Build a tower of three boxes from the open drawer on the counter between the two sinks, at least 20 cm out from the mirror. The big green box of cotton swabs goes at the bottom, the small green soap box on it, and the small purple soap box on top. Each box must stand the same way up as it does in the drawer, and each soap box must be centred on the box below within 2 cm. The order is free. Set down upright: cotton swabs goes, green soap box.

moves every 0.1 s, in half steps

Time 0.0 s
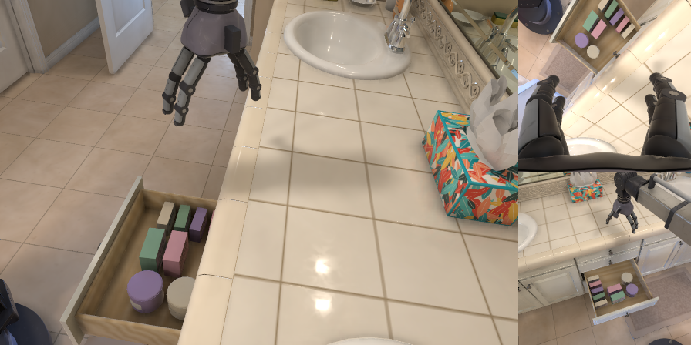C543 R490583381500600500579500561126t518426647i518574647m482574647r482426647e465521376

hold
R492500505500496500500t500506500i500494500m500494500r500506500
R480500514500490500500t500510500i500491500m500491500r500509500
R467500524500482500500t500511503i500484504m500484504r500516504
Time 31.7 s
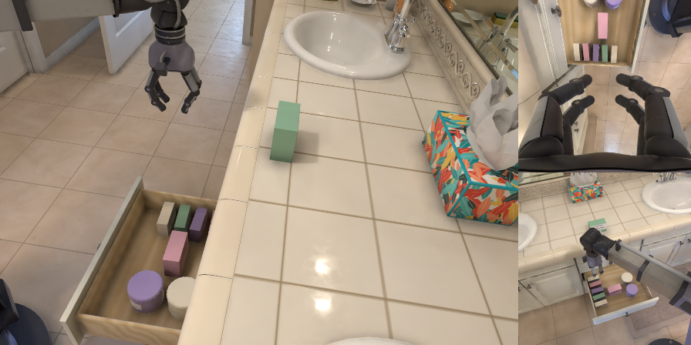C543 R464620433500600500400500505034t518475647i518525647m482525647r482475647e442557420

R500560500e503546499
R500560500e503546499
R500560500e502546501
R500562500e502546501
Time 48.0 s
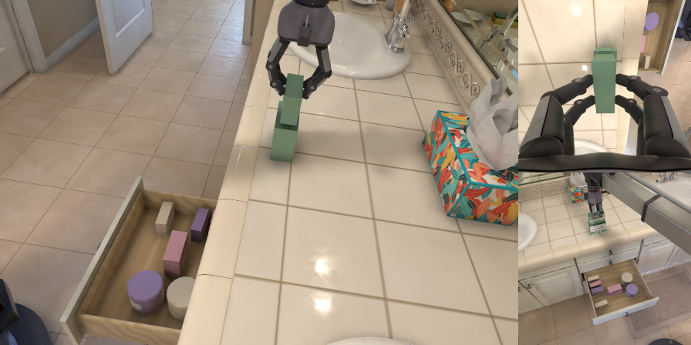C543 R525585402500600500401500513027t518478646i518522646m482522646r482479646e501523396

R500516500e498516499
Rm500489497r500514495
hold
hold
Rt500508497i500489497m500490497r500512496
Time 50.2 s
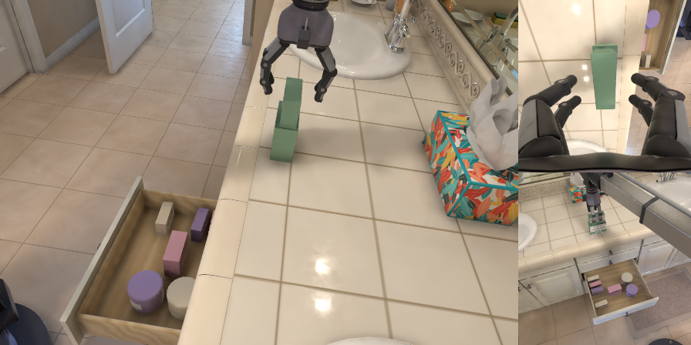C543 R526586406500600500401500513078t518453647i518547647m482547647r482453647e502525399

R505500585t500502500i500499500m500498500r500501500
R475500583t500504500i500496500m500495500r500504500
R438500572t500501500i500500499m500499500r500501500
R406500551t500502500i500497500m500496500r500504500
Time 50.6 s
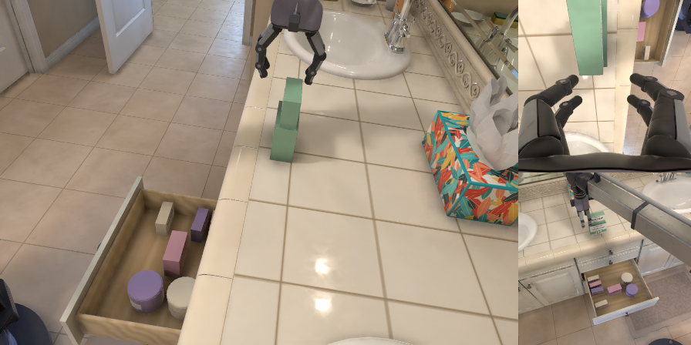C543 R521586422500600500401500513073t518455647i518544647m482544647r482455647e498525413

R394500536501498498500t500499500i500501500m500501500r500500499
R389500524t500500499r500499500
R388500519500498500500t500499500i500501500r500499500
R386500515
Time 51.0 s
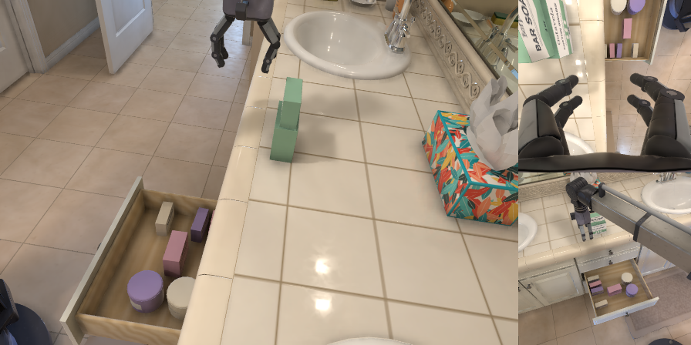C543 R499586428501600500401501512074t518455646i518545647m482544647r482455646e475525418

R390500513501498503500
R405500510t500501500
R422500509500498500500
R441500504500498500500
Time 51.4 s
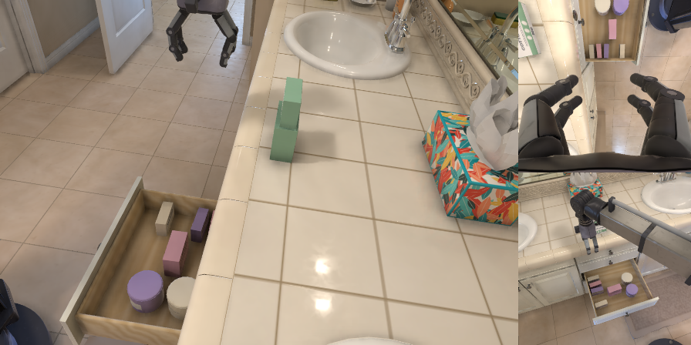C543 R480586430500600500401500511074t518455647i518545647m482545647r482455646e456525419

R461500502
R481500500
hold
R500500500
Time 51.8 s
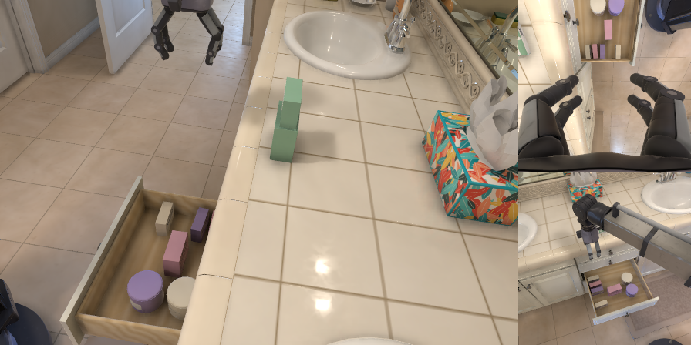C543 R473586431500600500401500511074t518455646i518545647m482545647r482455646e451525419

hold
hold
R500506500e500506500
R500520500e500520500
R500538500e500536500
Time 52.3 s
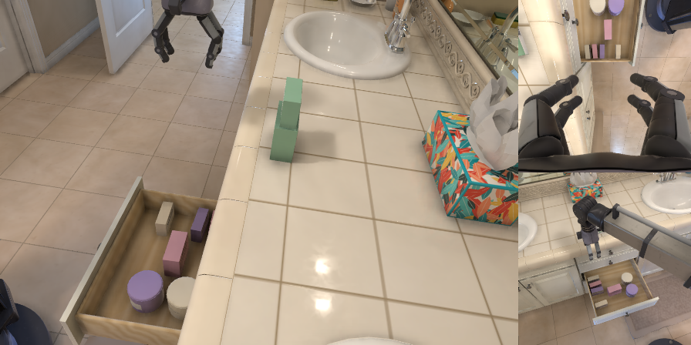C543 R473589431500600500401500511074t518455646i518545647m482545647r482455646e451526419

R500552500e500546500
R500560500e500548500
R500558500e500546500
R500560500e500546500
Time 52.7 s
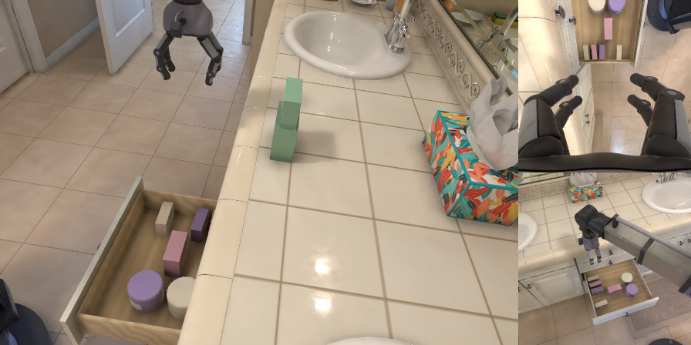C543 R473599431500600500401500511074t518455646i518545647m482545647r482455646e451536419

R502560501e500546500
R500560500e500546500
R500558500e500546500
R500546500e500546500
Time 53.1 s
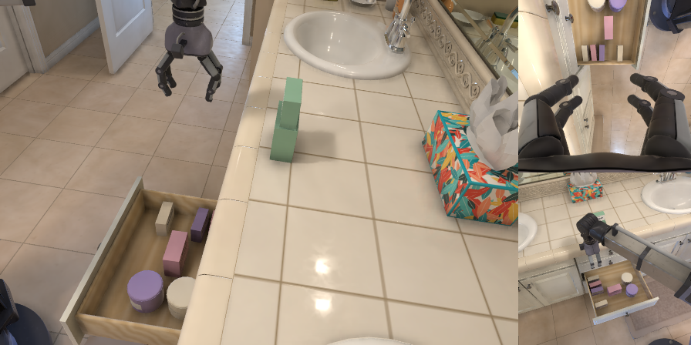C543 R473609431500600500401500511074t518455646i518545647m482545647r482455646e451546419

R500528500e500528500
hold
hold
hold
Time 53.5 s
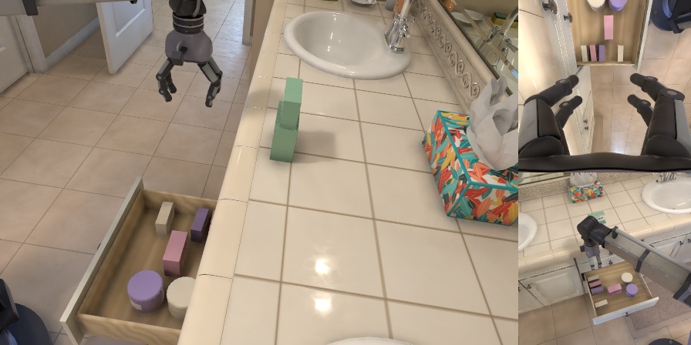C543 R473611431500600500401500511074t518455646i518545647m482545647r482455646e451550419

hold
R500502500
R500506500
R500512500e500512500
R500518500e500518500
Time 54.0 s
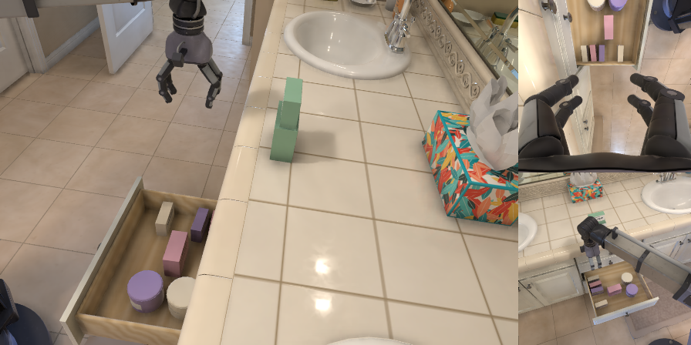C543 R473612431500600500401500511074t518455646i518545647m482545647r482455646e451551419

R500526500e500526500
R500534500e500534500
R500540500e500540500
R500546500e500542500
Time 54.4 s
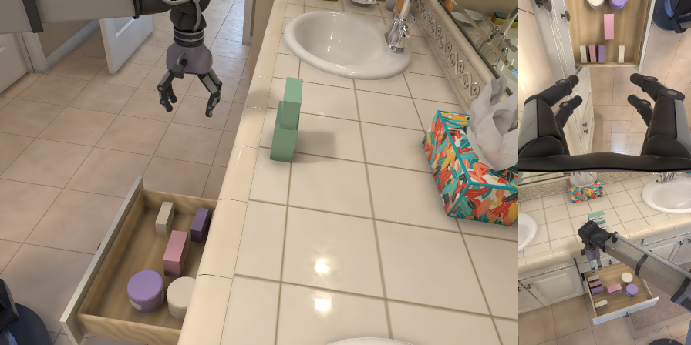C543 R473619431500600500401500511074t518455646i518545647m482545647r482455646e451557419

R500552500e500544500
R500560500e500548500
R502562501e500546500
R500562500e500546500
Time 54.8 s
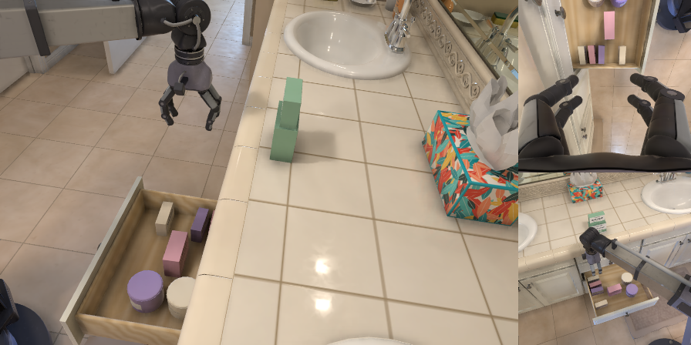C543 R473628431500600500401500511074t518455646i518545647m482545647r482455646e451567419

R500560500e500548500
R500560500e500546500
R500560500e500546500
R500560500e500548500
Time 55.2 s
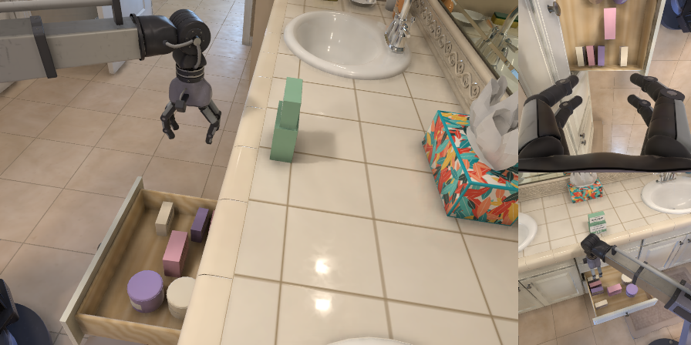C543 R473639431500600500401500511074t518455646i518545647m482545647r482455646e451577419

R500558500e500546500
R500558500e500546500
R500560500e500546500
R500560500e500546500
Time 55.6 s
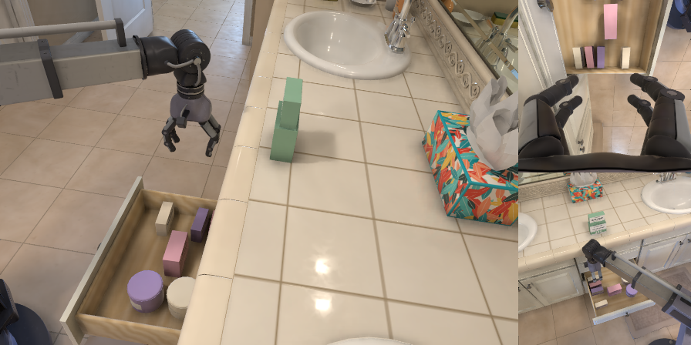C543 R473649431500600500401500511074t518455646i518545647m482545647r482455646e451587419

R500560500e500546500
R500560500e500546500
R500562500e500548500
R500558500e500546500
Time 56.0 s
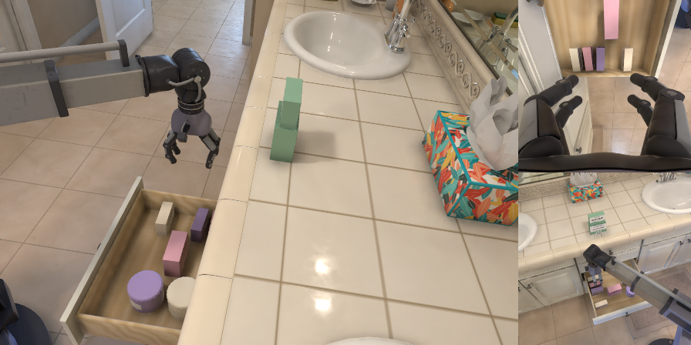C543 R473658431500600500401500511074t518455646i518545647m482545647r482455646e451597419

R500560500e500548500
R500560500e500546500
R500558500e500546500
R500558500e500546500
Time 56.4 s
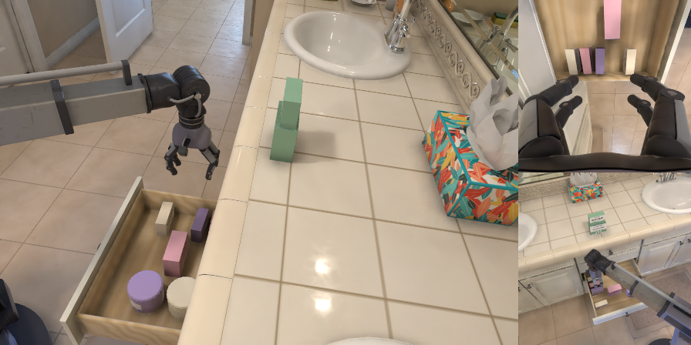C543 R473668431500600500401500511074t518455646i518545647m482545647r482455646e451607419

R500560500e500548500
R500562500e500546500
R500560500e500546500
R500560500e500548500
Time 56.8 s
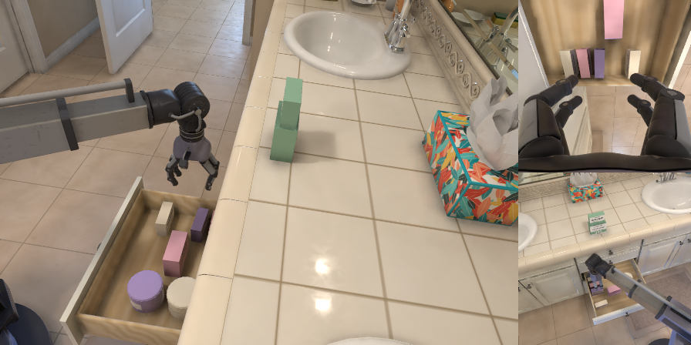C543 R473679431500600500401500511074t518455646i518545647m482545647r482455646e451617419

R500560500e500546500
R500560500e500548500
R500560500e500546500
R500558500e500546500
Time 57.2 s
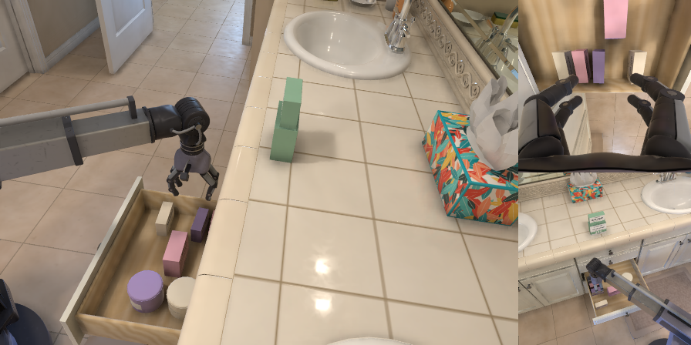C543 R473689431500600500401500511074t518455646i518545647m482545647r482455646e451627419

R500560500e500546500
R500560500e500546500
R500558500e500546500
R500552500e500546500
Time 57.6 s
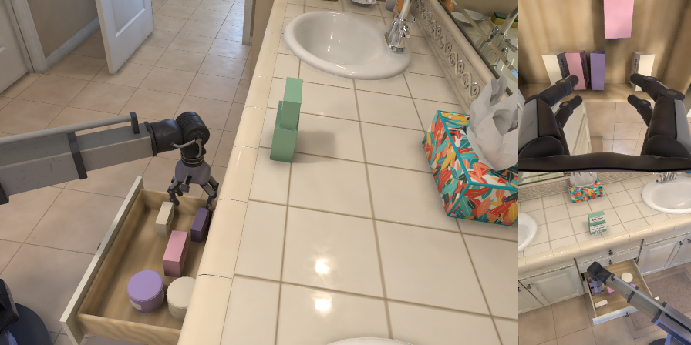C543 R473699431500600500401500511074t518455646i518545647m482545647r482455646e451637419

R500542500e500542500
R500530500e500532500
R500518500e500520500
R500512500e500512500
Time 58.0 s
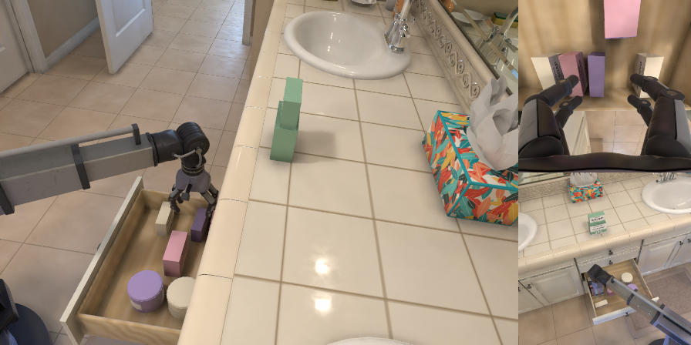C543 R473705431500600500401500511074t518455646i518545647m482545647r482455646e451644419

hold
hold
hold
R498500503500506500500
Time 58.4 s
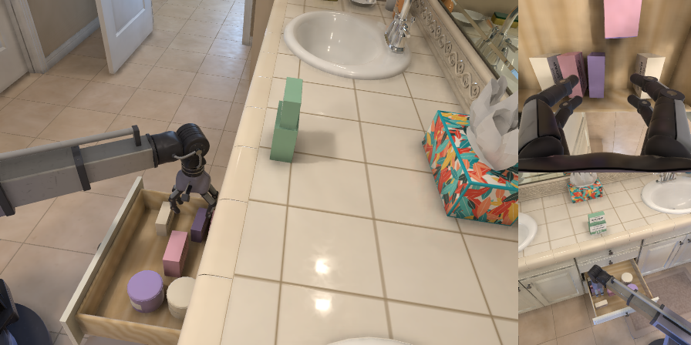C543 R473706431500600500401500511074t518455646i518545647m482545647r482455646e451645419

R497500505500512500500
R497500505500510500500
hold
hold
hold
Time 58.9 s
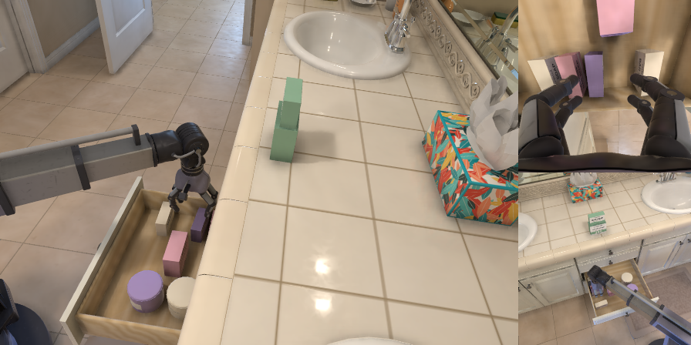C543 R472706431500600500401500516074t518455646i518545647m482545647r482455646e450645420

R500504500
R500516500e500516500
R500532500e500532500
R500548500e500542500
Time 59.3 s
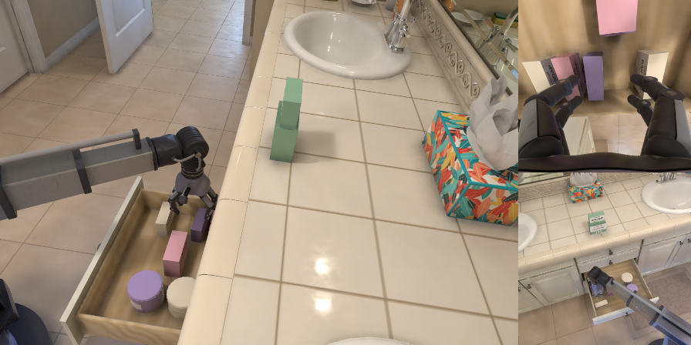C543 R472710431500600500401500516074t518455646i518545647m482545647r482455646e450648420

R500558500e500548500
R500560500e500548500
R500560500e500548500
R500560500e500548500
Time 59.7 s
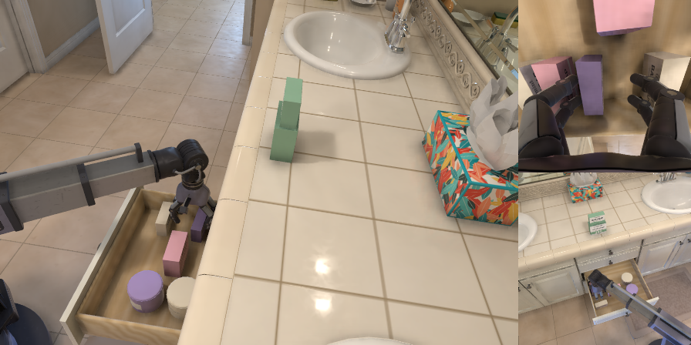C543 R472720431500600500401500516074t518455646i518545647m482545647r482456646e450658420

R501556498r500499500e500546500
R501546498e500546500
R500526500
hold
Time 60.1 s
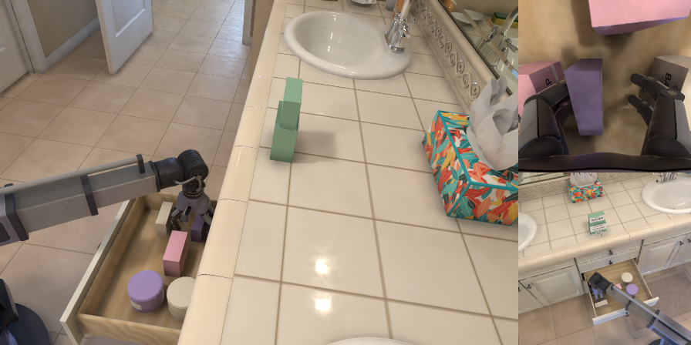C543 R472728431500600500401500516074t518455646i518545647m482545647r482455646e450666420

hold
hold
hold
Rt500505500i500495500m500495500r500505500
hold
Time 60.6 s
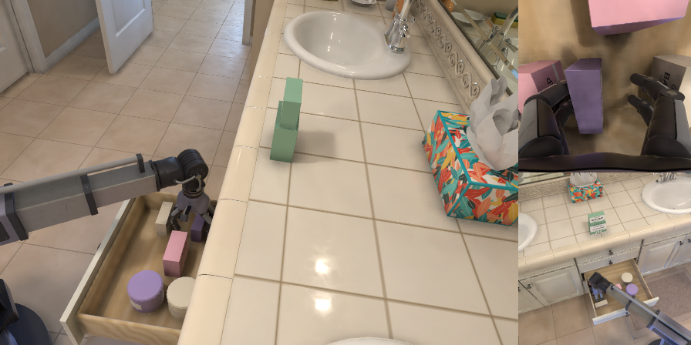C543 R472727431500600500401500516072t518456646i518544647m482544647r482456647e450666420

Rt500505500i500495500m500495500r500505500
Rt500505500i500495500m500495500r500505500
Rt500505500i500495500m500495500r500505500
Rt500505500i500495500m500495500r500505500
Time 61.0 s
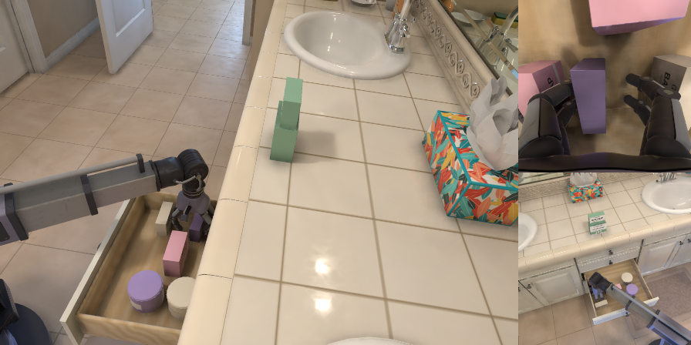C543 R472727431500600500401500516059t518463647i518538647m482537647r482462647e450666420

Rt500505500i500495500m500495500r500505500
Rt500505500i500495500m500495500r500505500
Rt500505500i500495500m500495500r500505500
Rt500505500i500495500m500495500r500505500
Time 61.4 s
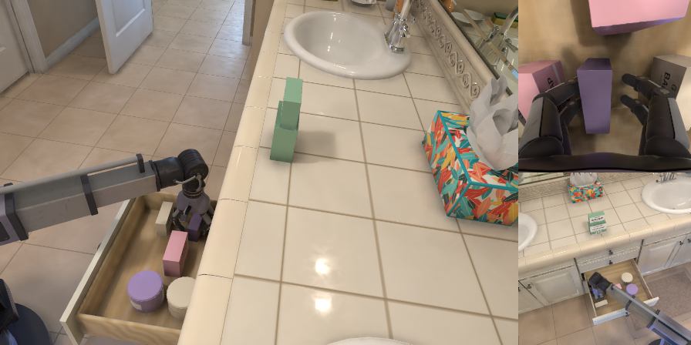C543 R472727431500600500401500516048t518469647i518532647m482532647r482467647e450666420

Rt500505500i500494500m500495500r500505500
Rt500505500i500494500m500495500r500505500
Rt500505500i500494500m500495500r500505500
Rt500505500i500494500m500495500r500505500
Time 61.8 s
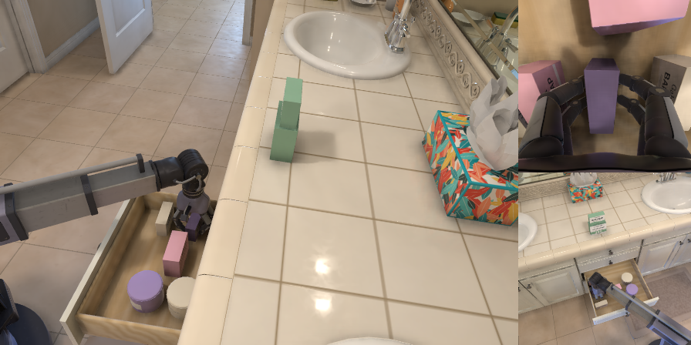C543 R472727431500600500401500516036t518474647i518526647m482527647r482472647e450666420

Rt500505500i500494500m500495500r500505500
Rt500505500i500494500m500495500r500505500
Rt500500499i500499500m500495500r500501500
Rt500502499i500497499m500499500r500502499
Rt500508498i500489496m500492497r500510497
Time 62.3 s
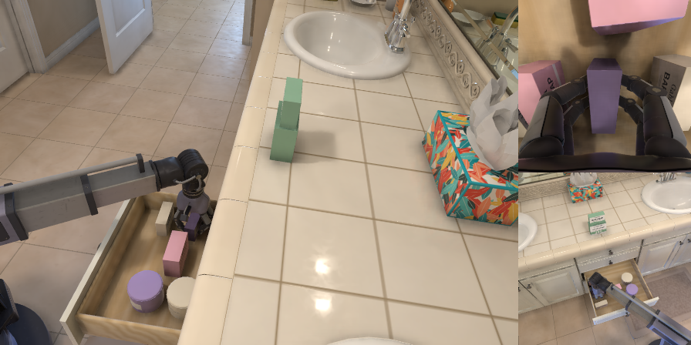C543 R472727431500600500401500516030t518477647i518523648m482521647r482475647e450666420

Rt500514496i500481493m500484494r500519494
Rt500517494i500476490m500478491r500524491
Rr500522492
R500498500
R500492500e500492500
R500480500e500480500
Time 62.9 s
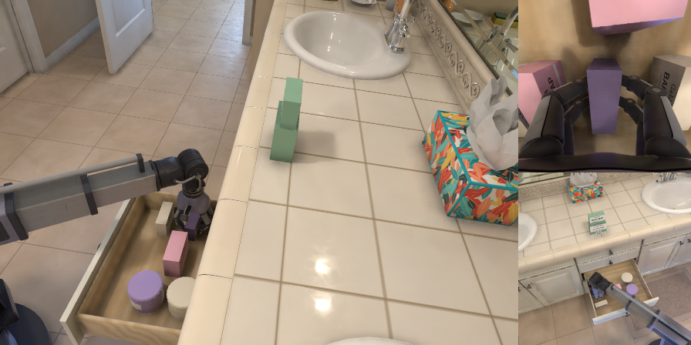C543 R472727431500600500401500516026t518479647i518521647m482520646r482478646e450665420

R500468500e500468500
R500456500e500460500
R500446500e500454500
R500440500e500452500
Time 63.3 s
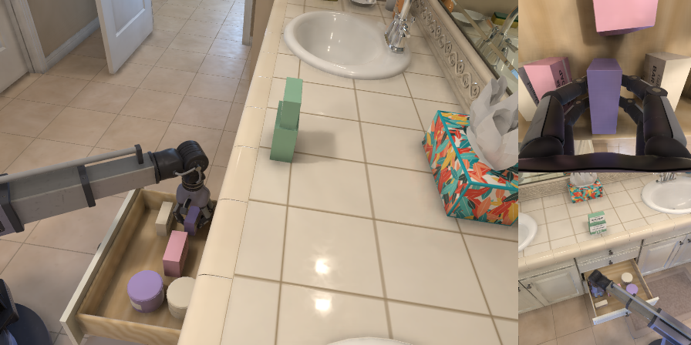C543 R472719431500600500401500516026t518479647i518521647m482520646r482478646e450658420

R500440500e500454500
R500438500e500452500
R500440500e500454500
R500438500e500454500
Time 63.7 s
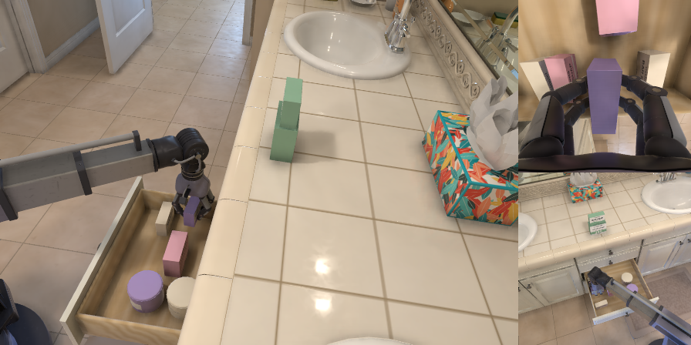C543 R472709431500600500401500516026t518479647i518521647m482520646r482478646e450647420

R500440500e500454500
R500440500e500454500
R500438500e500452500
R500440500e500454500
